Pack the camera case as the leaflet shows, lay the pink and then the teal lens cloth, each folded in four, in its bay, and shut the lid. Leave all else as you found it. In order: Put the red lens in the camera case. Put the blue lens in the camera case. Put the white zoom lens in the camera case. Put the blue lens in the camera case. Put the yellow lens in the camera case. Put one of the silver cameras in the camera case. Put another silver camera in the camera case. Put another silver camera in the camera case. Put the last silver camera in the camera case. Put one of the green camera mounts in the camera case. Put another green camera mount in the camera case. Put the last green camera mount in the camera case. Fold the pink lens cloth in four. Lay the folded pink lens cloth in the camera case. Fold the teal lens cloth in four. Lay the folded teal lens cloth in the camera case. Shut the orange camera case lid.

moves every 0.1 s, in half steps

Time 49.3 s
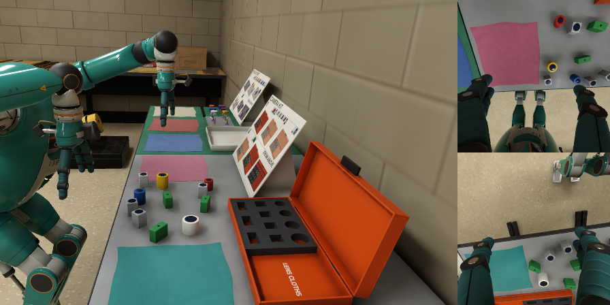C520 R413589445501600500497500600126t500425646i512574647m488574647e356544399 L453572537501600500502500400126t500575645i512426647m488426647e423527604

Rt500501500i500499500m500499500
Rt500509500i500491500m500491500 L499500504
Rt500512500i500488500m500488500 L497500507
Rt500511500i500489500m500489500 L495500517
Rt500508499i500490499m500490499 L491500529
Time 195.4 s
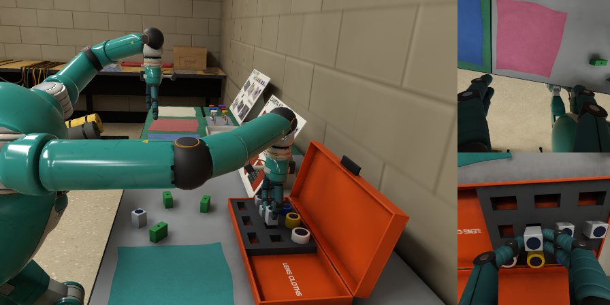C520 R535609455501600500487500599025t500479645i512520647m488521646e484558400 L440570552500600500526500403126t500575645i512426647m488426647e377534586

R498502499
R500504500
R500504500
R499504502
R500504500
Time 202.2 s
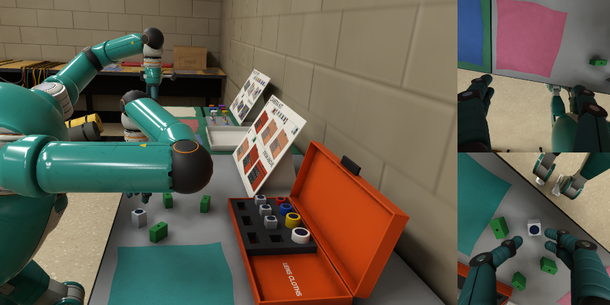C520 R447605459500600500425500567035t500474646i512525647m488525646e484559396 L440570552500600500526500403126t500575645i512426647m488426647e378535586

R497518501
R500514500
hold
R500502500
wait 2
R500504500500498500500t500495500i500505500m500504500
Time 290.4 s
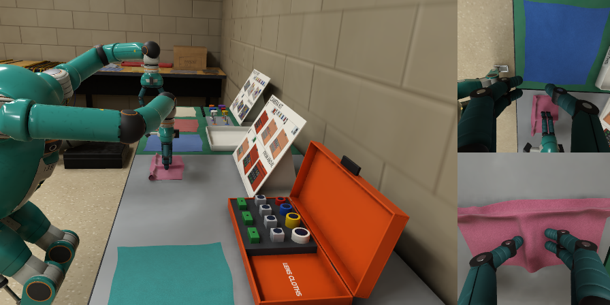C520 R449623563501600500487500599033t500475645i512525646m488525646e434569490 L425584622501600500599499513036t500527645i512474646m488474646e362537661

Rt500505500i500495500m500496500
Rt500505500i500496500m500496500
Rt500505500i500496500m500496500
Rt500505500i500496500m500496500
Rt500504500i500496500m500496500
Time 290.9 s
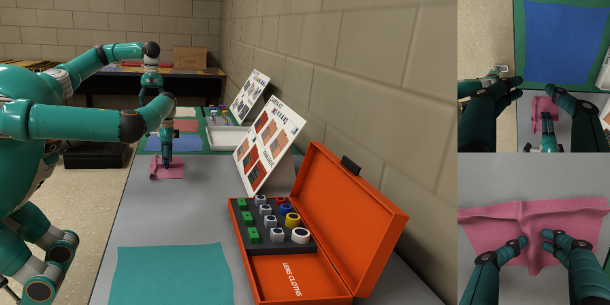C520 R449623563501600500487500599020t500482645i512519646m488520646e434569490 L425584622501600500599499513036t500527645i512474646m488474646e362537661

Rt500504500i500496500m500496500
Rt500504500i500496500m500496500
Rt500504500i500496500m500496500
Rt500504500i500496500
Rt500504500i500496500m500496500
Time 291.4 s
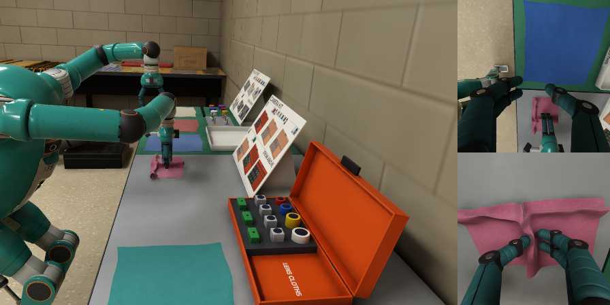C520 R449623563501600500487500599011t500486645i512514646m488515646e434569490 L425584622501600500599499513036t500527645i512474646m488474646e362537661

Rt500504500i500496500m500496500
Rt500499500i500496500
Ri500496500m500496500
Ri500496500m500496500
Ri500496500m500496500
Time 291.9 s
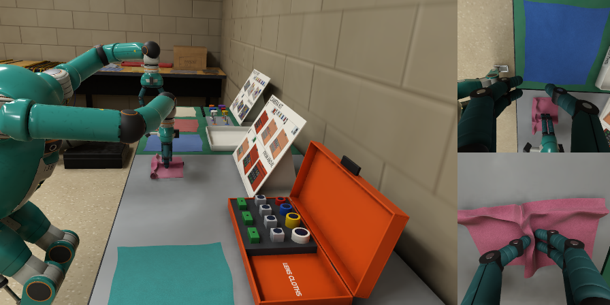C520 R449623563501600500487500599006t500486645i512509646m488510646e434569490 L425584622501600500599499513036t500527645i512474646m488474646e362537661

Ri500495500m500496500
Ri500495500m500495500
Ri500495500
Ri500495500m500495500
Ri500495500m500495500
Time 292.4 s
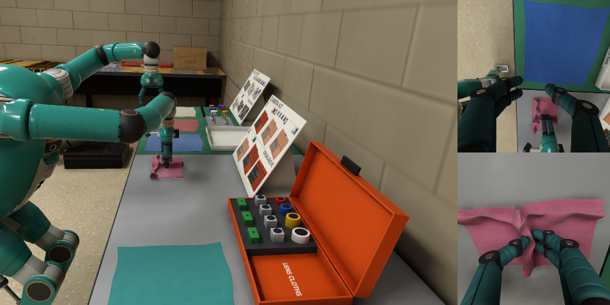C520 R449623563501600500487500599002t500486645i512504647m488505647e434569490 L425584622501600500599499513036t500527645i512474646m488474646e362537661

Ri500495500m500495500
Rt500504499i500497499m500497499
Rt500513495i500491496m500492496
Rt500521490i500486492m500487492
Rt500522489i500484491m500486492
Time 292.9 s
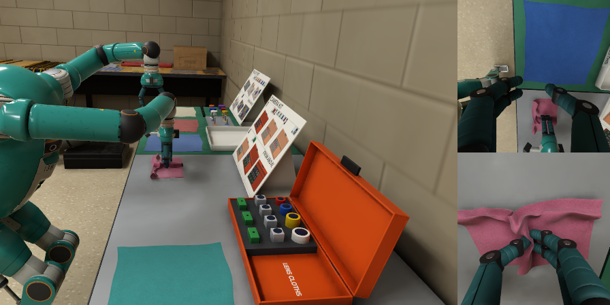C520 R449623563501600500487500599000t500488645i512502646m488501646e434569490 L425584622501600500599499513036t500527645i512474646m488474646e362537661

Rt500520490
R499508497i500485492
hold
hold
hold
R500510500
hold
R501508498
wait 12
R500502500
hold
R498496499
R499486497
R501478498
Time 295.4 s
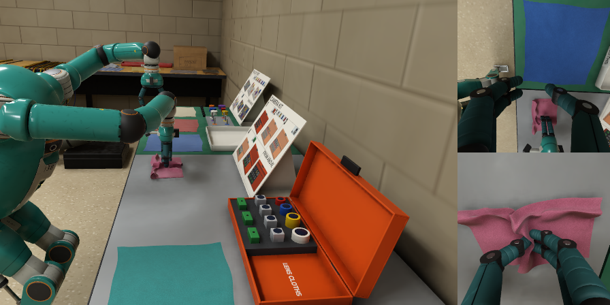C520 R449622563500600500487500599000t500488644i512501646m488501645e434568489 L425584622501600500599499513036t500527645i512474646m488474646e362537661

R500476500
R500476500
R500476500
R502478501
R502478501
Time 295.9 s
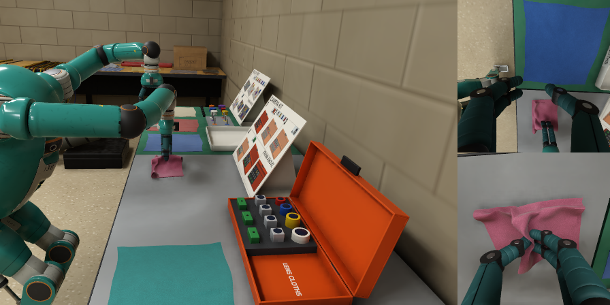C520 R449616563501600500487500599000t500488644i512501646m488501645e434565490 L425584622501600500599499513036t500527645i512474646m488474646e362537661

R500478500
R500480500
R500486500
R500492500
R500496500
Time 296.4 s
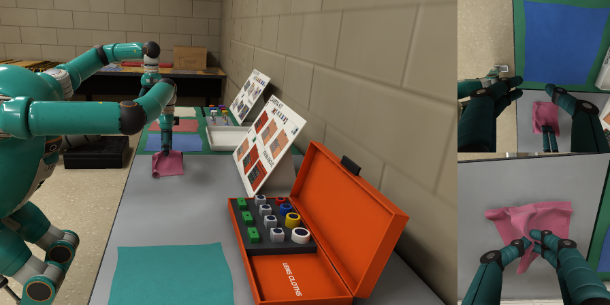C520 R449611563500600500487500599000t500488644i512501646m488501645e434562490 L425584622501600500599499513036t500527645i512474646m488474646e362537661

hold
hold
R500498500
R500494500
R500488500
R500482500
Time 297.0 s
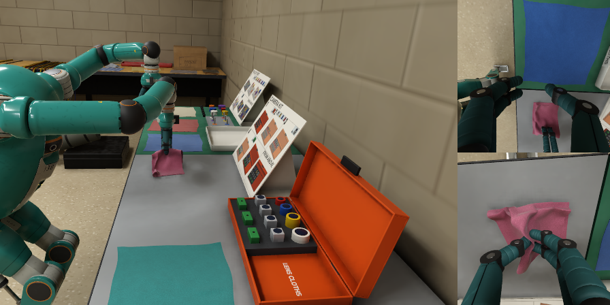C520 R449609563500600500487500599000t500488644i512501646m488501645e434562490 L425584622501600500599499513036t500527645i512474646m488474646e362537661

R500474500
R501470498
R501466498
R502464501
R503462499
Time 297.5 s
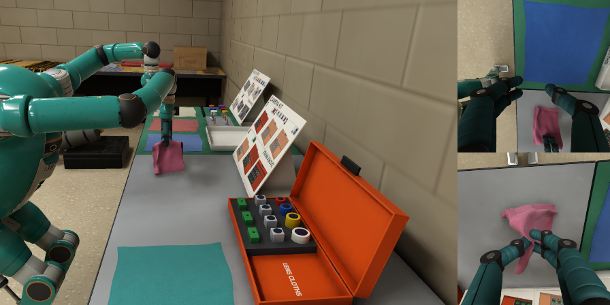C520 R449601562501600500487500599000t500488644i512501646m488501645e434557491 L425584622501600500599499513036t500527645i512474646m488474646e362537661

R501464496
R504466491e500474494
R504468489e500466489
R508470486e500466485
R509472482501500503500e500470483
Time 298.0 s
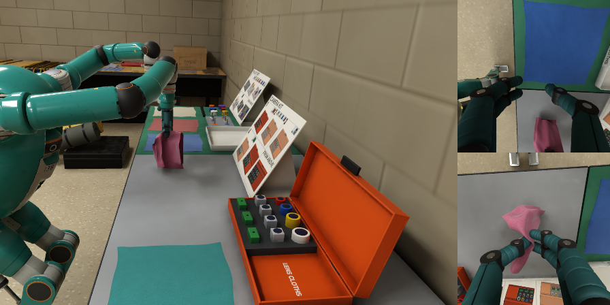C520 R450591560501600500487500599000t500489644i512501646m488501645e434549489 L425584622501600500599499513036t500527645i512474646m488474646e362537661

R511476478e501480481
R513474477500500500500
R512478475e502482479
R513476473e499472476
R512480475e499478476
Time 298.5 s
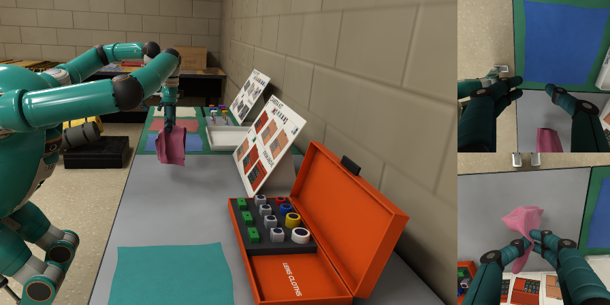C520 R453585554500600500487500599000t500489644i512501646m488501645e434543483 L425585622501600500599499513036t500527645i512474646m488474646e362537661

R512482477
R510486480
R508488486
R506492490
R503496493
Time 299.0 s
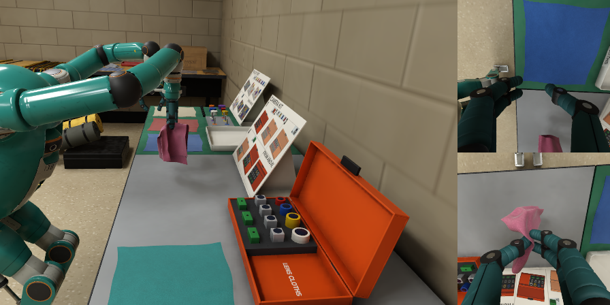C520 R456581548500600500487500599000t500489644i512501646m488501645e434541479 L425584622501600500599499513036t500527645i512474646m488474646e362537661

R501498496
hold
hold
hold
hold
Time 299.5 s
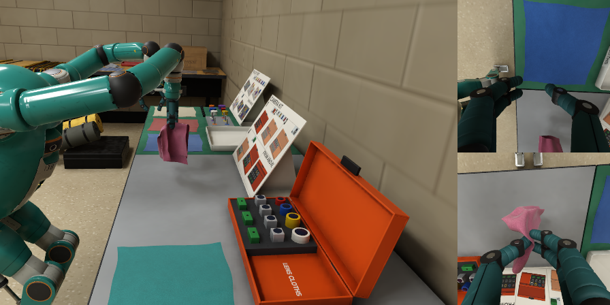C520 R456581548500600500487500599000t500489644i512501646m488501645e434541479 L425584622501600500599499513036t500527645i512474646m488474646e362537661

hold
hold
hold
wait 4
R500500500500502500500
R499500497500504500500
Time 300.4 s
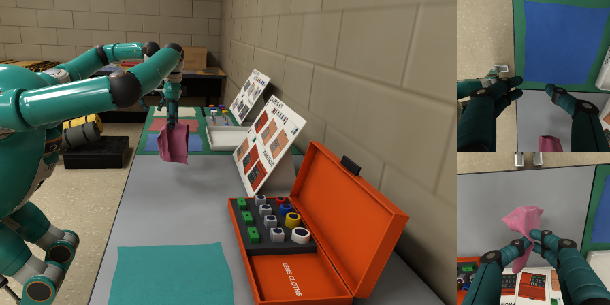C520 R456581548500600500488500599000t500489644i512501646m488501645e434541479 L425584622501600500599499513036t500527645i512474646m488474646e362537661

R499500493500506500500
R499500491500508500500
R498500488500510500500
R496500488500512500500
R498500484500514500500
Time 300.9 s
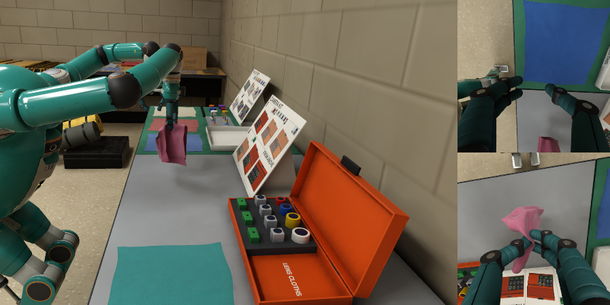C520 R456581545500600500497500600000t500489644i512501646m488501645e435541476 L425584622501600500599499513036t500527645i512474646m488474646e362537661

R499500482500516500500
R497500480500518500500
R496500477500522500500
R495500474500524500500
R496500473500526500500
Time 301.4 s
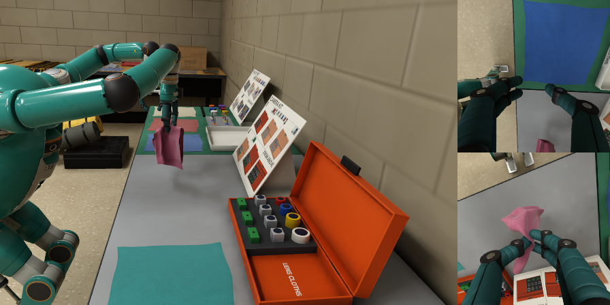C520 R455581539500600501517499598000t500489644i512501646m488501645e435541469 L425584622501600500599499513036t500527645i512474646m488474646e362537661

R494500472499526502500
R495500470499526502500
R497500471500526500500e497492471
R496498473498526499500
R496498473498526499500
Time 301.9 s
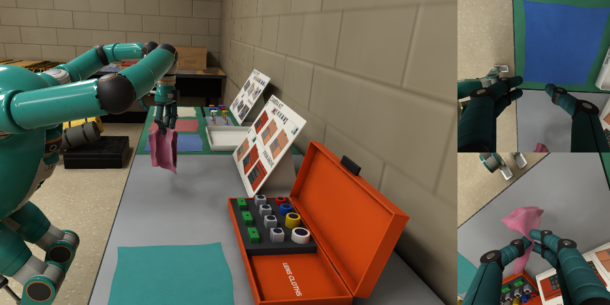C520 R454581531500600500539500592000t500489644i512501646m488501645e434540461 L425584622501600500599499513036t500527645i512474646m488474646e362537661

R494500472500526500500
R494502472500526500500
R497500471500526500500
R496500473499524502500
R496500473499524502500
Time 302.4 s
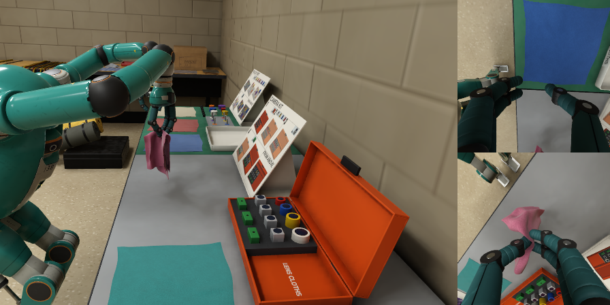C520 R452581523500600500563500578000t500489644i512501646m488501645e433540453 L425584622501600500599499513036t500527645i512474646m488474646e362537661

R497500471500526500500
R494500472500526500500
R494500472500526500500
R496500473500526500500
R496500473500526500500
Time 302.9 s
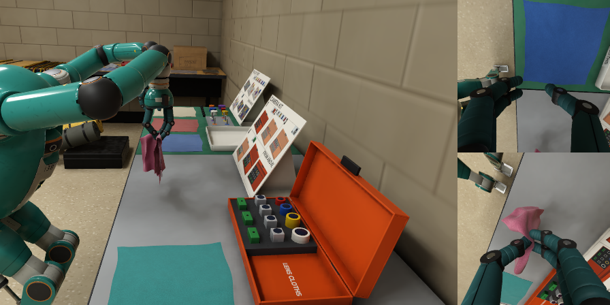C520 R451581515500600501580499560000t500489644i512501646m488501645e431540445 L425584622501600500599499513036t500527645i512474646m488474646e362537661

R496500473498526499500e488490471
R497500471497526501500
R494498472499526502500
R494500472500526500500
R496500473500526500500
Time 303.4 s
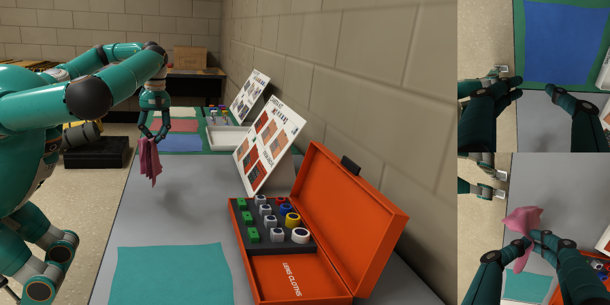C520 R450581507500600500593500538000t500489644i512501646m488501645e428539438 L425584622501600500599499513036t500527645i512474646m488474646e362537661

R498500473500524500500
R497500475500522500500
R496500479500520500500
R497500481500518500500
R498500484500514500500
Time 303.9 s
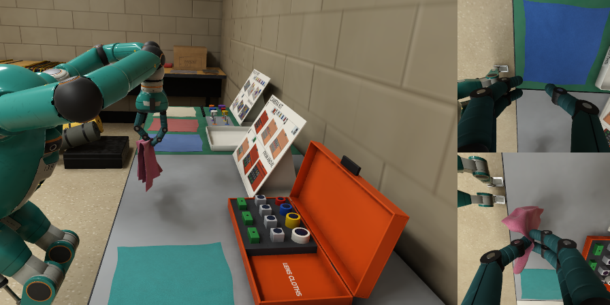C520 R449581501500600500598500519000t500489644i512501646m488501645e425539432 L425584622501600500599499513036t500527645i512474646m488474646e362537661

R497500486500512500500
R498500488500510500500
R499500491500508500500
R499500493499506502500
R500500496499504502500
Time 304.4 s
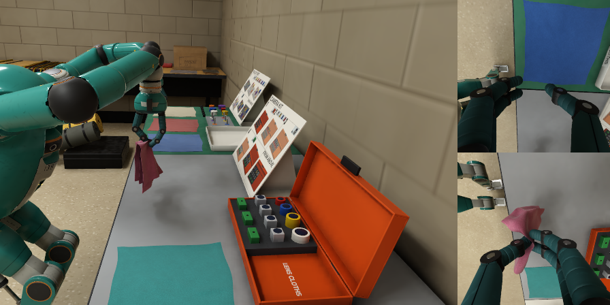C520 R448581498500600500599500511000t500489644i512501646m488501645e423539429 L425584622501600500599499513036t500527645i512474646m488474646e362537661

hold
hold
hold
hold
hold
B501498500
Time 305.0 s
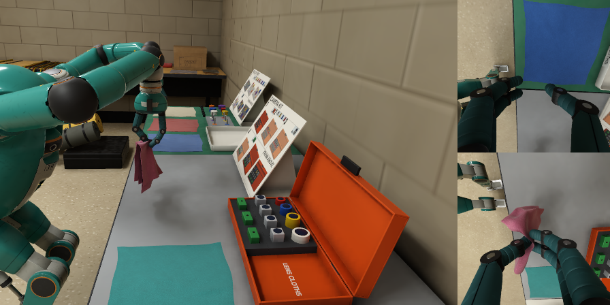C520 R448581498500600500599500511000t500489644i512501646m488501645e423539429 L425584622501600500599499513036t500527645i512474646m488474646e362537661

B502495500
R501500498 B503491500
B505488500
B506485501
B507482501
